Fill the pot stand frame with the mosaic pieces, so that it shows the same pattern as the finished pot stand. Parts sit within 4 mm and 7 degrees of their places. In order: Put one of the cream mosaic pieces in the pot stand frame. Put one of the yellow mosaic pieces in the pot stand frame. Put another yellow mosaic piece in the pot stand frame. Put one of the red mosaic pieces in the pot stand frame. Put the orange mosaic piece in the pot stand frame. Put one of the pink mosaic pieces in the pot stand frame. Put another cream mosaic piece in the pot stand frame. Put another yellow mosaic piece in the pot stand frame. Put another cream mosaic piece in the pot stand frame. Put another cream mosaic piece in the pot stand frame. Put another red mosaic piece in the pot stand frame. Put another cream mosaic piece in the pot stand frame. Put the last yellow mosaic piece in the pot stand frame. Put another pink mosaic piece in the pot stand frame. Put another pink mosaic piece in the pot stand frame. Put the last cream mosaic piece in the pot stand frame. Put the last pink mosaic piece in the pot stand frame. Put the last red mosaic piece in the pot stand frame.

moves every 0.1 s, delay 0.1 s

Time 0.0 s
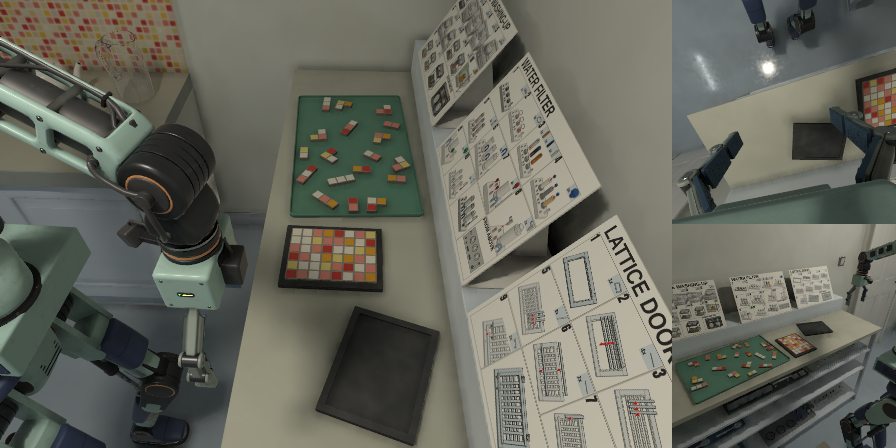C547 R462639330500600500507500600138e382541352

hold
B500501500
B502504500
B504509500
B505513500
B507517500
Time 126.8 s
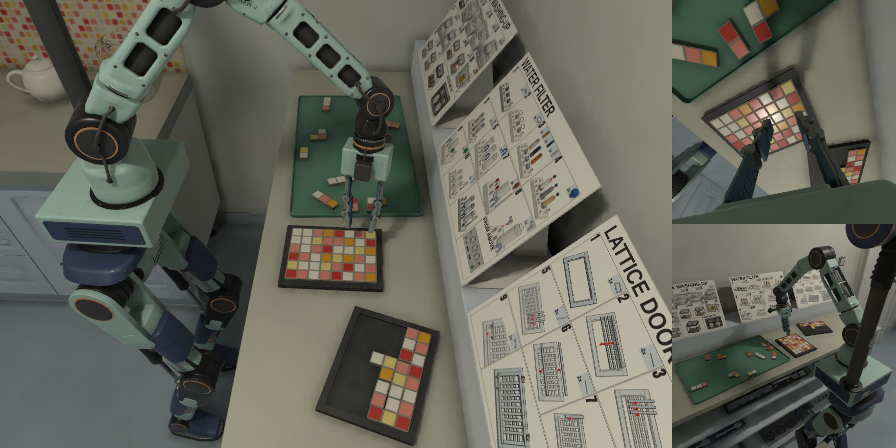C547 R515685429495598481597500475039e451560439

R493501549502499500500
R493501549502498499497
R492501549502498499500e497500514
R491500550503498500500
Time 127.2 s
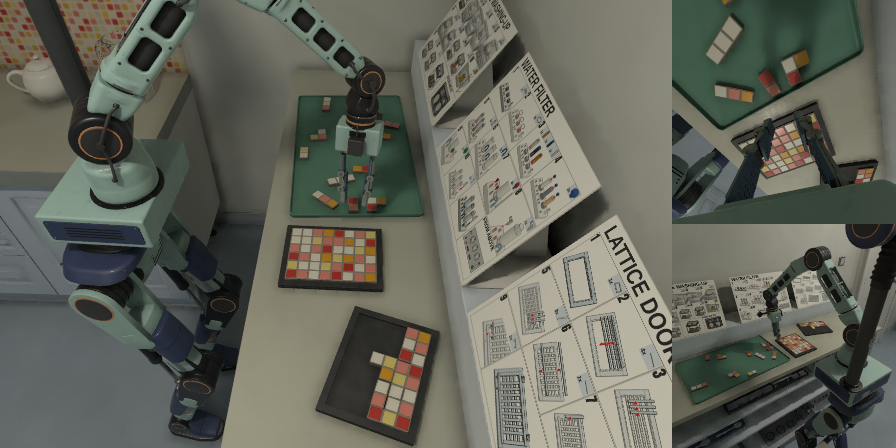C547 R512686453496599483597500477037e449560449

R492500549
R493501549502499500500
R492500549502498500500
R492499549503498499497
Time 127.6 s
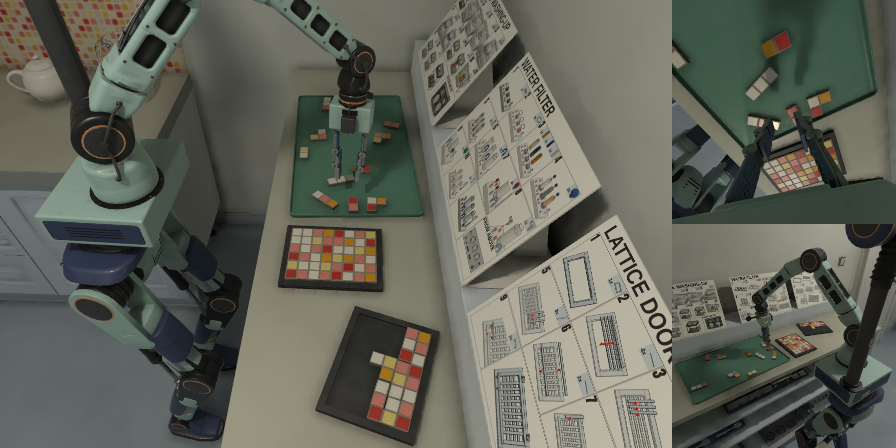C547 R509686472496599486598500479037e448562454

R492499549503498499500
R492501549
R492502550502498500500
R493502550
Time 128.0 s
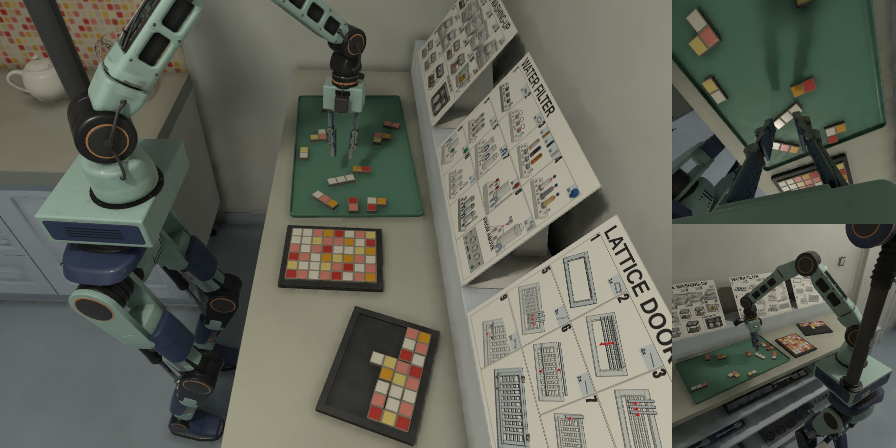C547 R505686496498599489598500482034e447566466

R492502549502498500500
R492503549503498500500
R494503550503498499500e502516519
R495503550502499499500
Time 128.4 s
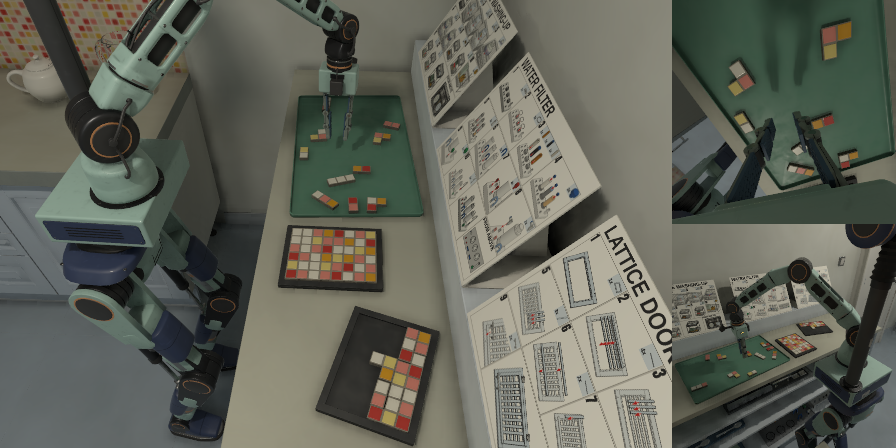C547 R502687515498600491599501485034e446570473

R493502549502499499500
R492502547503498499500
R492504547503498500500
R492506549503498500500
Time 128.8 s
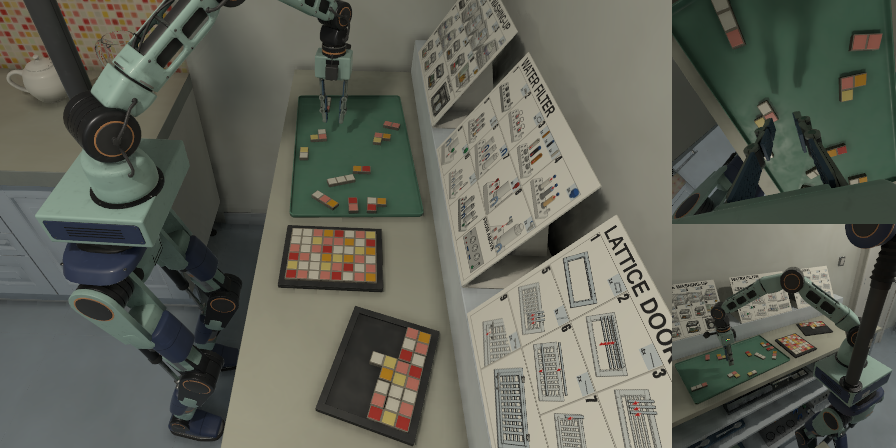C547 R499688536499600494599500487034e446579482

R491507550
R490506549502498499500
R492506545503498499500
R494506541
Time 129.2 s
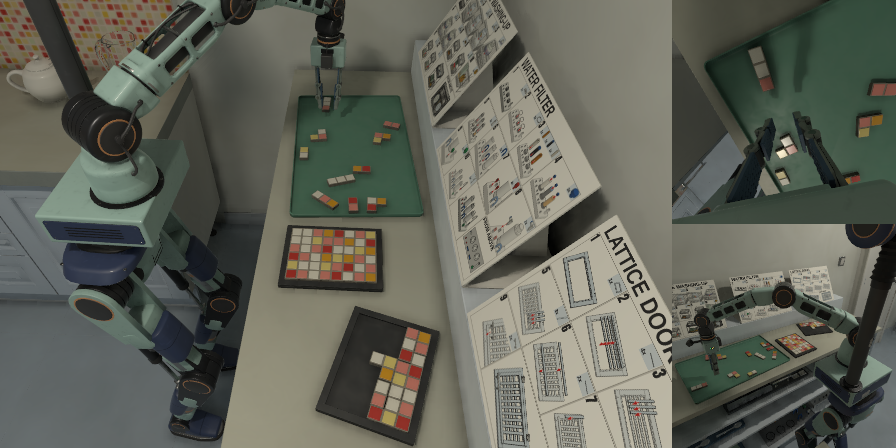C547 R495690558499600496599501490034e445593494

R496507534502499500500
R497508526502499500500
R500507516
R501506509
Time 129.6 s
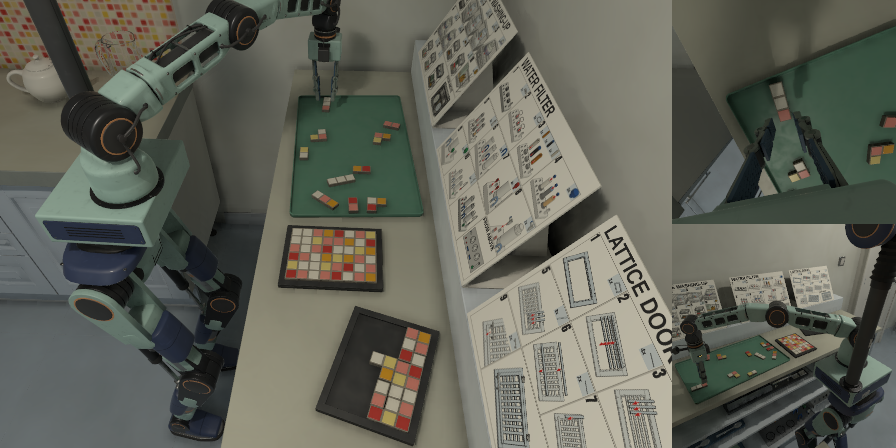C547 R493693573499600499600501491034e444611502

hold
R500501501
hold
hold
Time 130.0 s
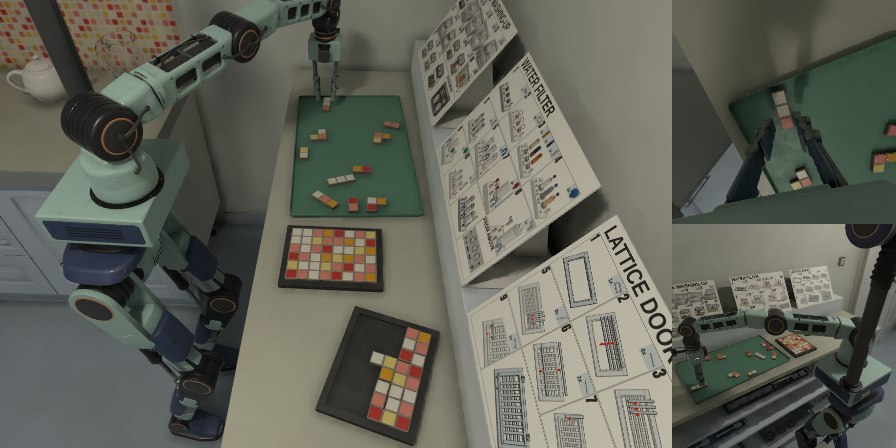C547 R493695575499600500600501491034e443617503

R500504500
R500507499
R501510499
R501510500
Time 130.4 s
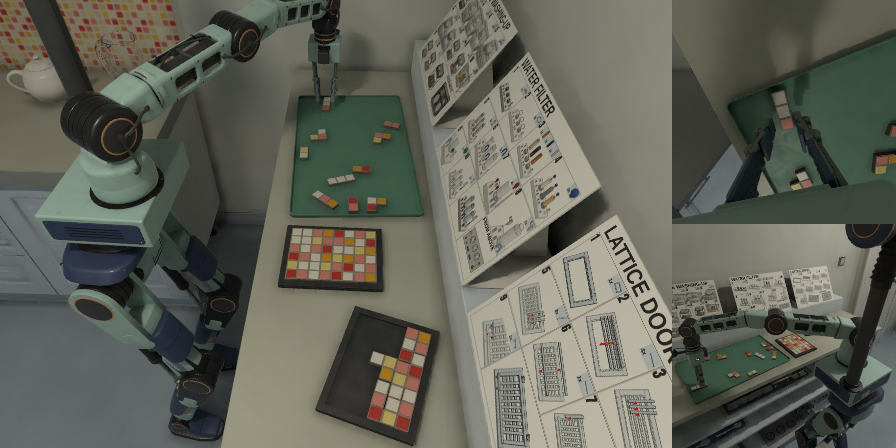C547 R493696575499600500600501491034e443617503

R501510500
R500509500
R501507500
R501504500
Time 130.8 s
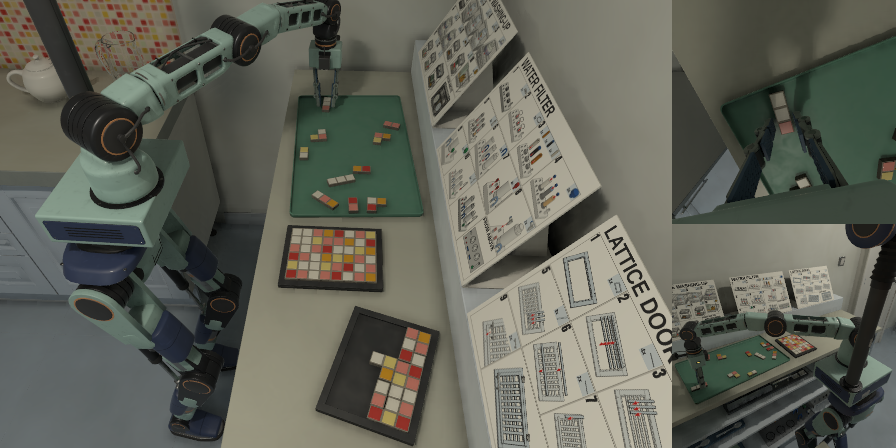C547 R493701575499600500600501491034e444619503

R501502500
hold
R500500500500499500500
R500500500
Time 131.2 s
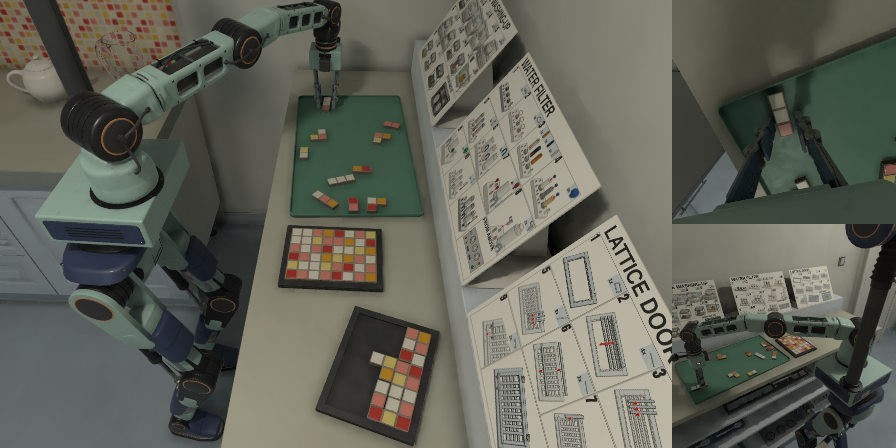C547 R494702575499600500600501491034e444621503

hold
R500500500500500500484
hold
hold
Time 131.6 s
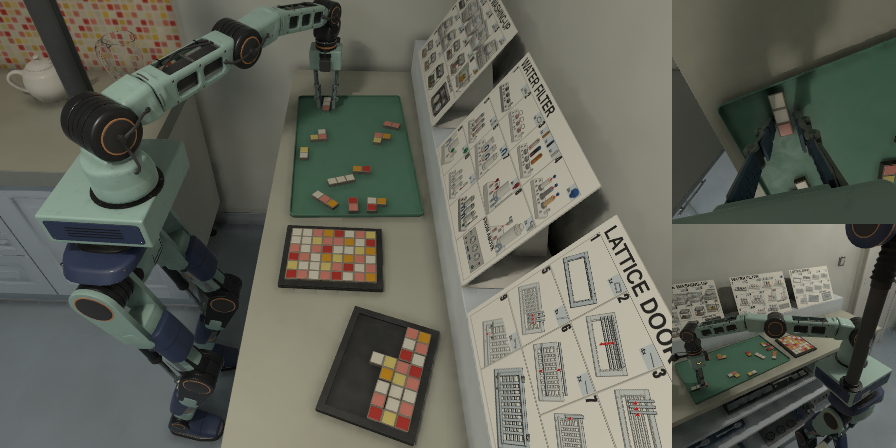C547 R494702575499600500600501492030e444621503

hold
hold
R500500500500500500493
R500500500500500500504
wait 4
R499498500
R499497500
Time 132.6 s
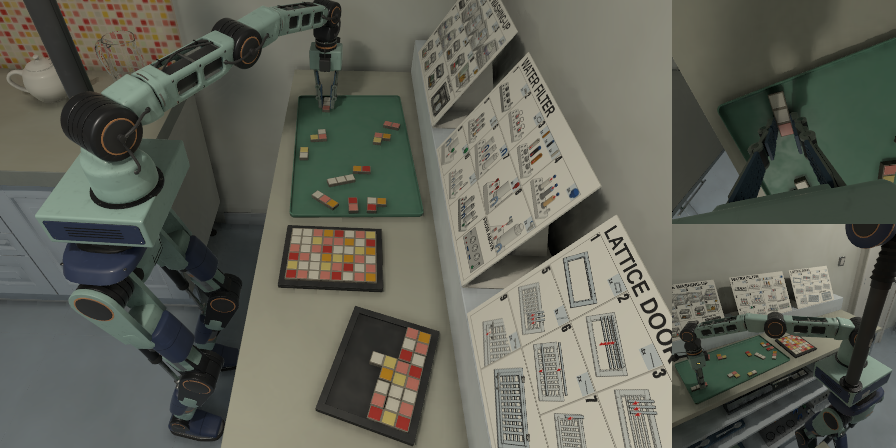C547 R494702575499600500600501492024e444621503

R500495500
R500494499
R500493499
R500492499
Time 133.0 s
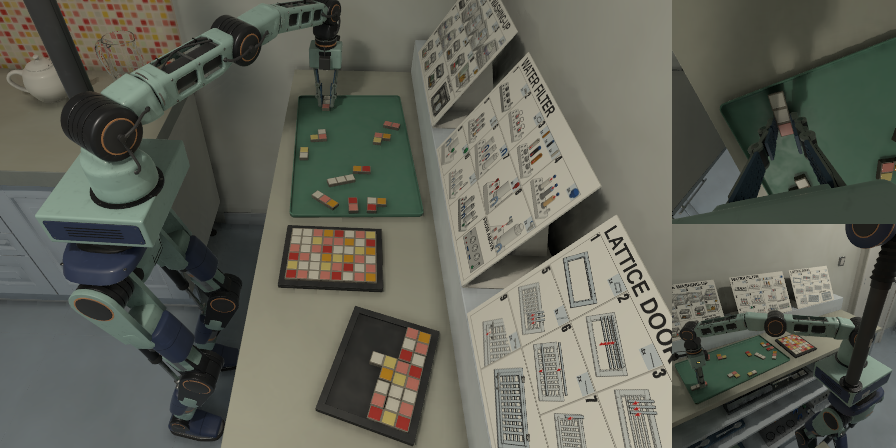C547 R494700575499600500600501492024e444619503

R500490492500499500500
R501488482500497500500
R503486471500496500500
R503489462500495500500e507448474
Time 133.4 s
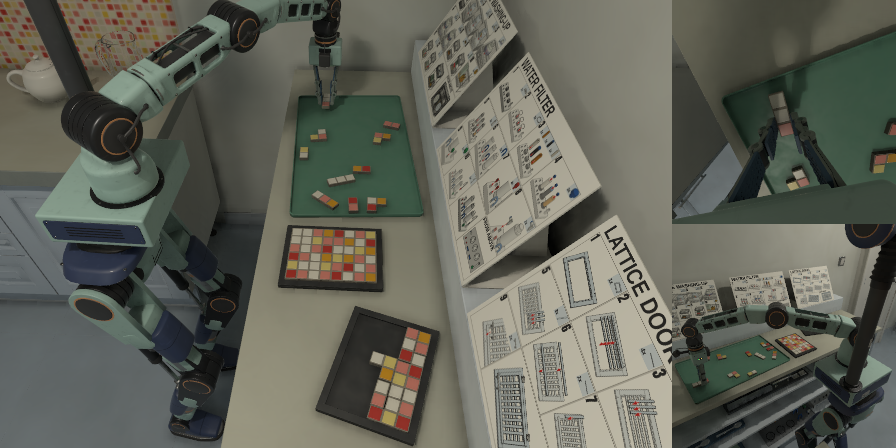C547 R494696571500600500600500494024e444607501

R502491456500493500500
R501492452499492501500
R502494451499492501500
R505497450499493501500
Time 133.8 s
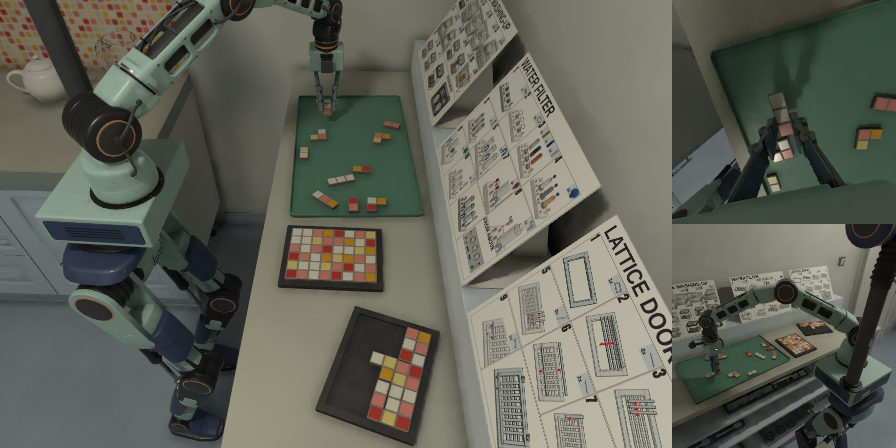C547 R495692553500600500600500504024e446586488

R505496450499493501500
R504495450499492501500
R503496450499492500500
R503497449499493500500
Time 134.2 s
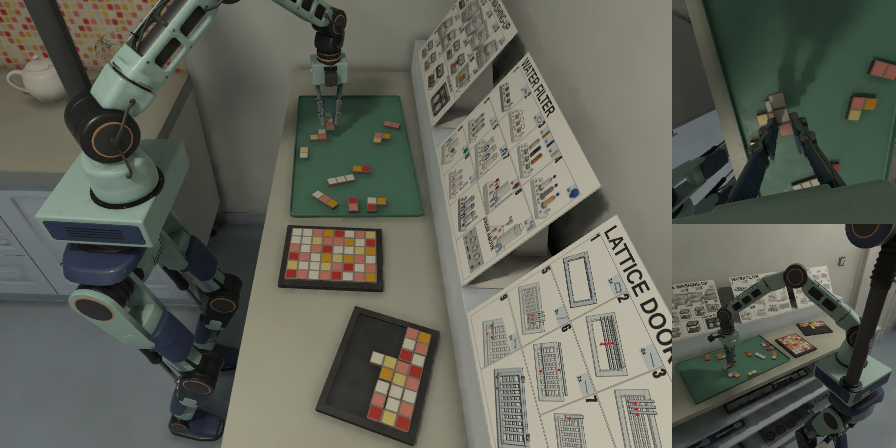C547 R497690531500600500599500516024e447573475

R503498450499493500500
R503499450500493501500
R503499450500492501500e502486469
R504497451499492500500
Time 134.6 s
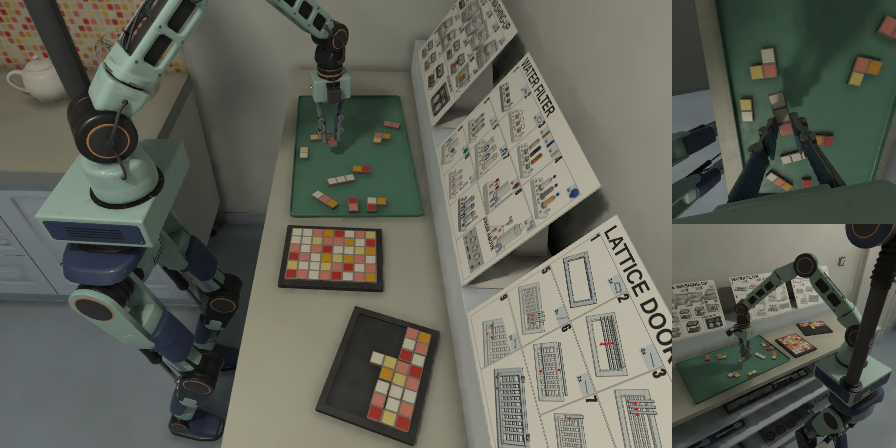C547 R498689506500600500596500528024e447562459

R504497452499493500500
R503498452499493501500
R504499450500493501500
R505499451500492500500
